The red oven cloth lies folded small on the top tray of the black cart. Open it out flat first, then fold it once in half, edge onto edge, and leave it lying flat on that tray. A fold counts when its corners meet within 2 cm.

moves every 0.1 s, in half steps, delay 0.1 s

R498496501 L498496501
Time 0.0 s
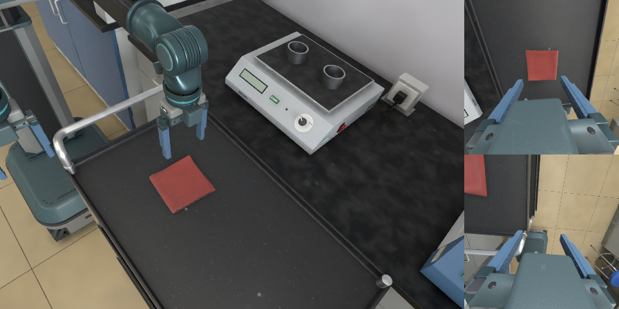C553 R412639339500600500425500434080e394576357 L488639358500600501425500434080e473576377

R508496504500498493500 L502496503491498504500
R522496506497494482500 L508494504478494511497
R534492510495492476500 L513490508472492516500
R540490511494492475500 L517484507470492517495
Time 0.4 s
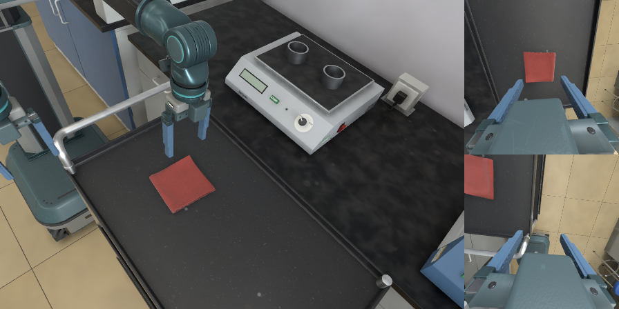C553 R416639340509600499427506432080e393576358 L490639358494599490427489432080e476576382

R545488512494490475500 L519480506470490517500
R549484514494488475497 L520476508471488518500
R555482515492488476500 L521472509474488519500
R558482515492488479496 L523472511476488518495
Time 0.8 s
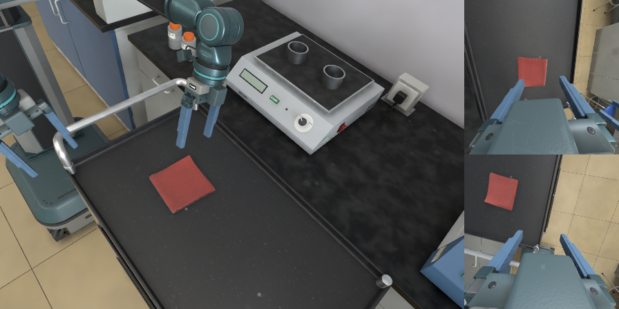C553 R428636342530595495436516425078e392576363 L495634360481592466437462432075e488576398

R562484514494488482500 L524472510482488516500
R565484515494486485500 L527476510486488515497
R571486516492486489500 L529478509488488514500
R575488518490486490500 L530480511491486514497
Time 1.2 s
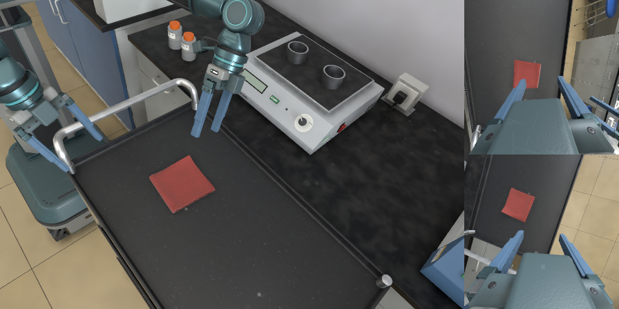C553 R441634345540592494445519419076e396576365 L501630362475586455448449432067e495576405

R577488518491484491500 L531482512493486515500
R581488520491482491496 L532482514495484514497
R587488521490482493500 L533484511495484514500
R590488522490482493495 L535484511496484515496
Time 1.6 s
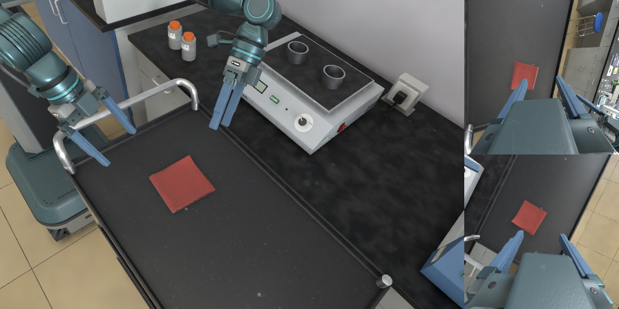C553 R459632349546589493456515411076e409576368 L508627364472580447462440429061e504576410

R594488521490482493500 L538484512499484516500
R595490522489482495496 L539486513499484516496
R598492523488482497500 L539488513501484514500
R598492523489480498500 L538490515502484513497
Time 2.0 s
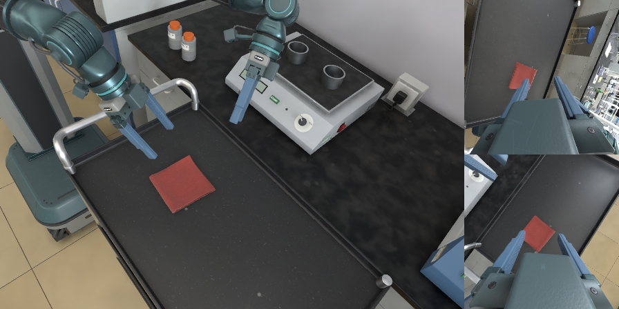C553 R484630354550586492471508405069e431576372 L518624367469576443480436426053e516576416

R595492522489482498500 L538492515503484515500
R595492522489482498500 L538492512505484514500
R569494517492486499500 L529494509504488509500
R527496507
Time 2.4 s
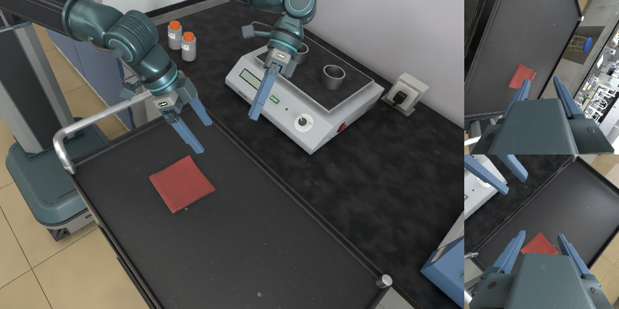C553 R503630358551585492483501401069e446576374 L526624369468575442494437422050e523576418

R501494502 L497494502500498500500
hold
hold
hold
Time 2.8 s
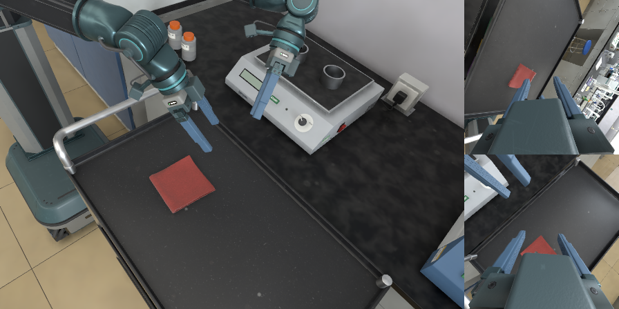C553 R504630358552585492484500401069e450576375 L527623370469575442496437422050e524576418

hold
R497502500e500506497 L497502500e502506499
R497514500e502518499 L497512500e502518499
R497526500e502528499 L497524500e502528499
R497534500e502536499 L497534500e500536497
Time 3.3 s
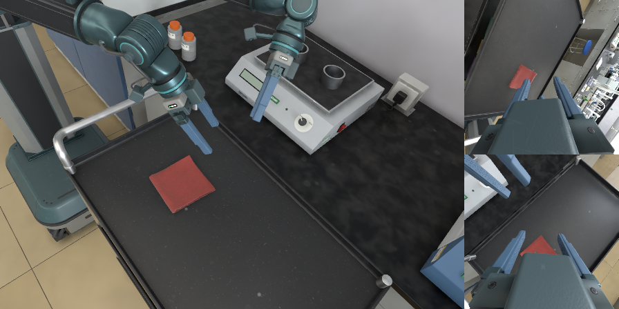C553 R505633358552585492484500401069e450580375 L527627370469575442495437422050e524580418

R497544500e506542498 L497542500e499542496
R497552500e510544497 L497550500e498544494
R498550501e508544497 L497550500e498544494
R497548502e504542499 L497548500e499542496
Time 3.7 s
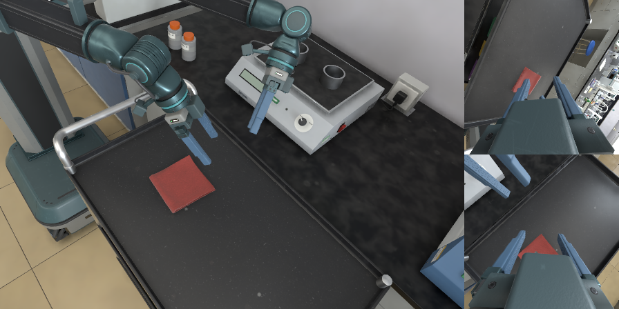C553 R505643358550586492484500401069e450587375 L527636369469576443495438421050e524587418

R496546501e502542499 L497544502e502542499
R497548500e503542498 L497546502e502542499
R497548500e503542498 L498544501e502542499
R497546500e502542499 L497544500e502542499
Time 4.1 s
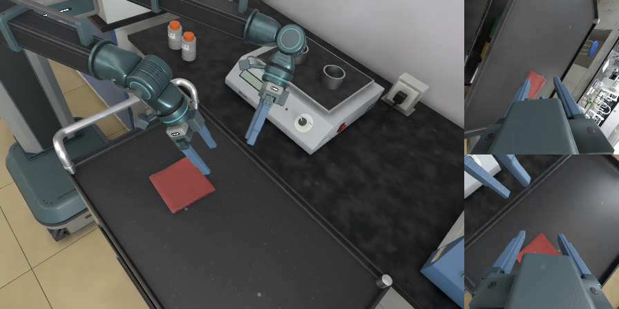C553 R504654358550586492484500401069e451599375 L527648369469576443495439421050e524599418

R497548500e503542498 L497546500e500542497
R497546500e503542498 L497544500e500542497
R498548501e502544499 L498546501e502544499
R497546502e502542499 L498544501e502542499
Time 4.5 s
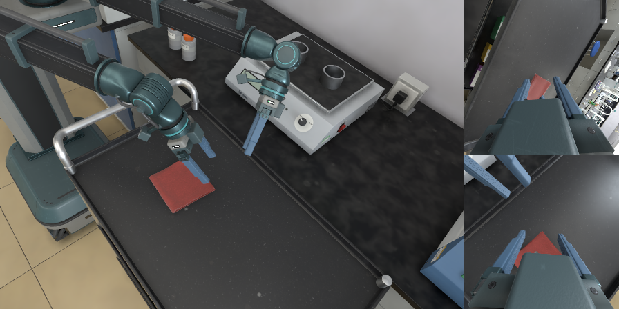C553 R504663358550586492484500401069e451607374 L527656369469576443495439421050e524607417

R497546502e502542499 L497544500e500542497
R497548500e503544498 L497546500e500544497
R497548500e505544496 L498546501e500544497
R497542500e499544498 L498540501e503544500
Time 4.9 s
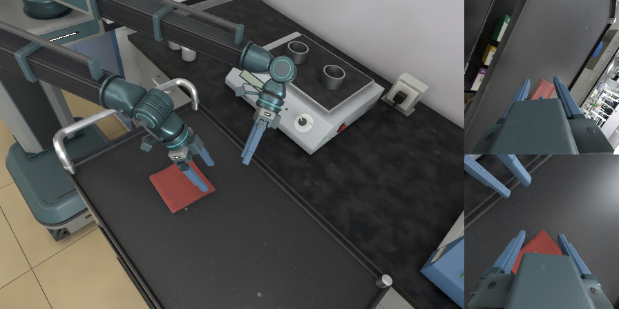C553 R504674358550586492484500401069e451619375 L527668369469576443495439421050e524619417

R497532500e494540499 L498530501e504540505
R497518500e497526500 L497516500e502526503
R498504501 L497502500
hold
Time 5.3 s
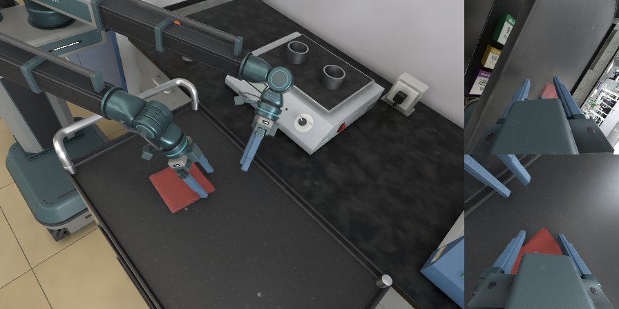C553 R504679358552585492484500401069e450625375 L527673369469575442495437422050e524625418

hold
hold
R503498493501500502500 L501494494
R506500488501500504500 L506494488
R506506491501500509500
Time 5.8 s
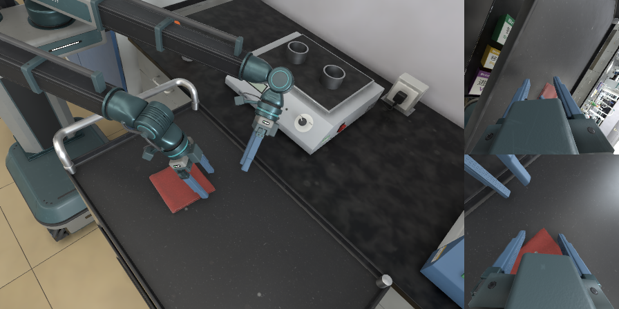C553 R505680357550586492484500401069e452625373 L528673368469575441496437422050e525625417

R500510497502500513500 L500496497
R497508500501500514500
R497506500501500512500
R498504501501500509500
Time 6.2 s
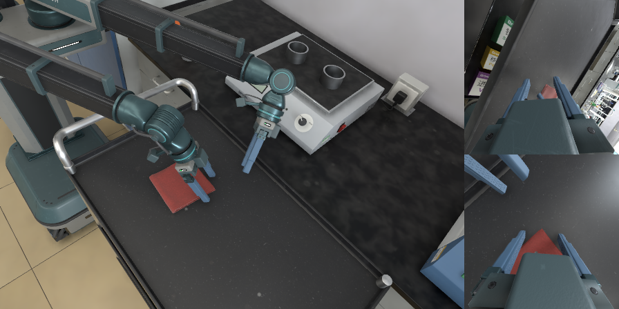C553 R506682356543590493484500401069e456625372 L528673368469575442495437422050e525625417

R498502501500500507500
hold
hold
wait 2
R496494501499500496491
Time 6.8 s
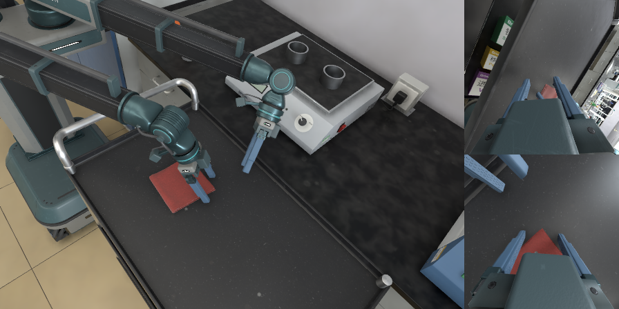C553 R506683356539592494484500401069e459625372 L528673368469575442495437422050e525625417

R494490502500500493484
R494486502499500491500
R496486501497500492500
R494490499
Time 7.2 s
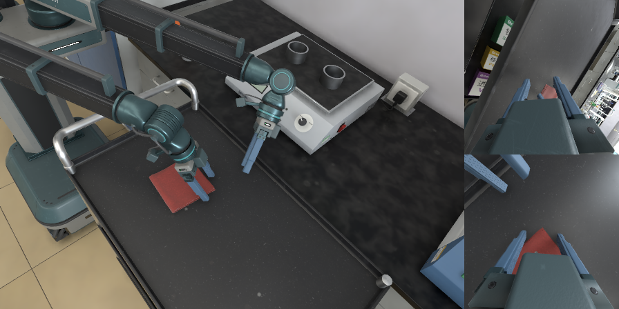C553 R505682357544590493484500401058e456625372 L528673368469575442495437422050e525625417

R497494500500500497500
hold
hold
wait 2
R497496500500498500493
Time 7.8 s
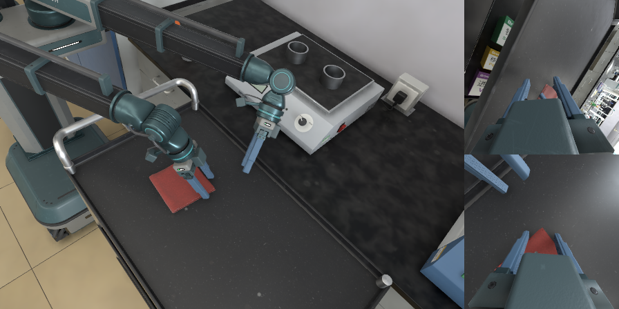C553 R505681357545589493484500401053e454625373 L528673368469575442495437422050e525625417

R497496500498498501486
hold
R497494502500500500483
R498494501500498500500
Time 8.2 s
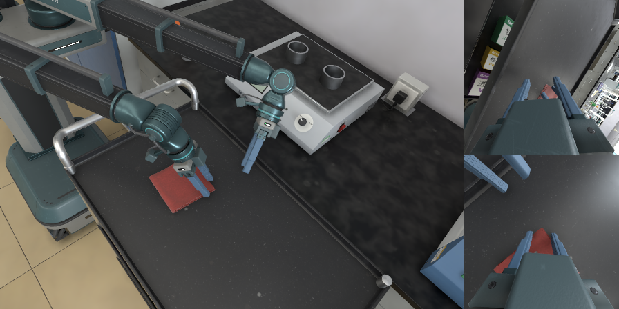C553 R505682357545589493485500401034e455625373 L528673368469575442495437422050e525625417

R497494500500498500490
R497494500500500500490
R497494500500500500495
R498494501498498501500
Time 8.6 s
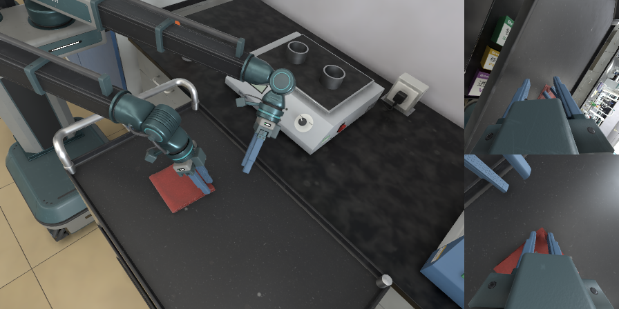C553 R505681357545589493486500401018e454625372 L528673368469575442495437422050e525625417

R498496501498498501492
hold
R497494500500500500497
R497494500499498498500
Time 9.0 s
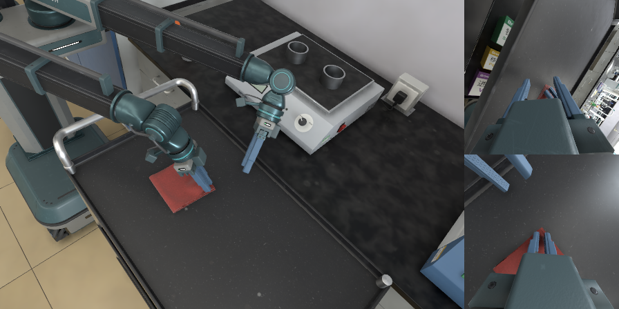C553 R505682357545589493487499401005e455625373 L528673368469575442495437422050e525625417

R497494500499498498495
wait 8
L497494500
R498488501e503492498 L497486500e502492499
R498476501e503480498 L498476501e502480499
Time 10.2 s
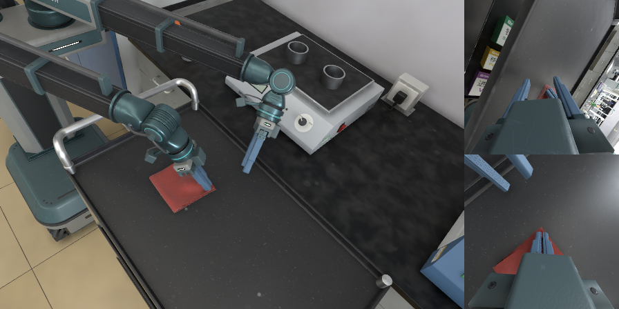C553 R505681357545589493488498401002e454625373 L528673368469575442495437422050e525625417

R497472500e502478499 L498472501e502478499
R497482500e502486499 L498480501e502486499
Re503496498 Le502496499
hold
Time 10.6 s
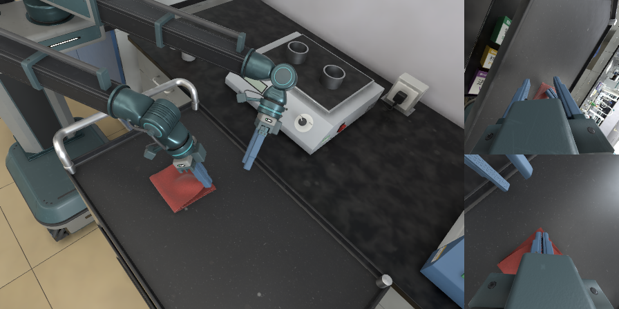C553 R505678357545589493488498401002e454622373 L528669368469575442495437422050e526622417

hold
hold
R482488503500498493500
R466480505499498486500
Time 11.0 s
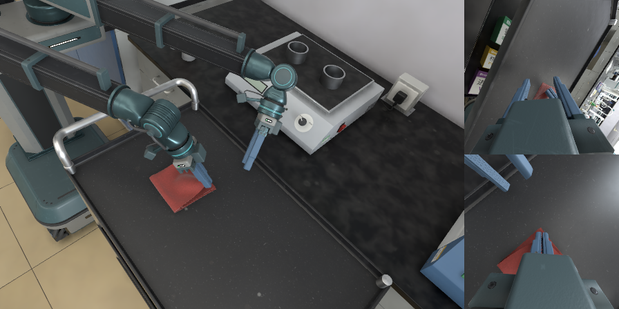C553 R504677357547588493488498401002e452622373 L528669368469575442496437422050e526622417

R457474506509498481500
R457474506522494482500
R457474506527492483500 L497496500
R459472508531490485500 L493496497499500498500
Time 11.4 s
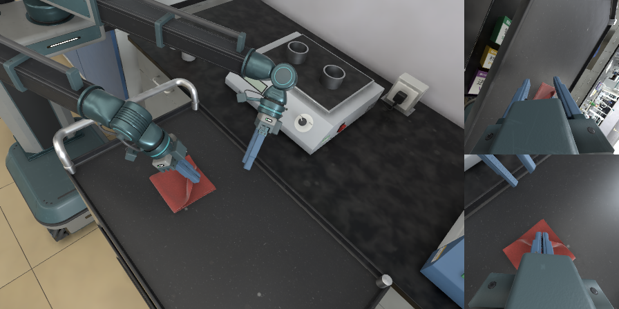C553 R496673358557582503491509401002e440622370 L528669368469575442496437422050e526622417

R457472509533490488500 L481496491496496491500
R457474509533488494500 L467498482494492482500
R460476507530488498500 L455498476494490475500
R466480500526490501500 L453500472496490471500
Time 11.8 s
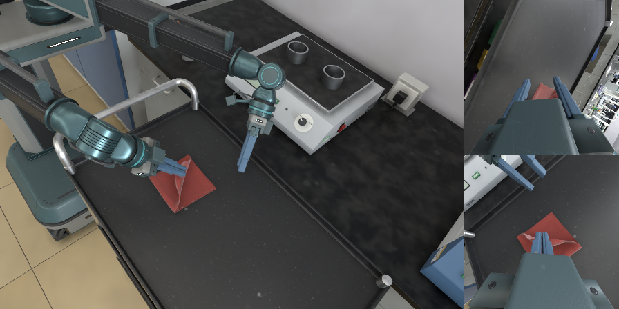C553 R487668360562574526500533406002e429622360 L523669365478575438493435424050e518622417

R473486490518494502500 L457506474502490469500
R481490484510496503500 L464510477508490470500
R485494483507498503500 L472512481512488469500
R489496485504498502500 L475512483515488469500
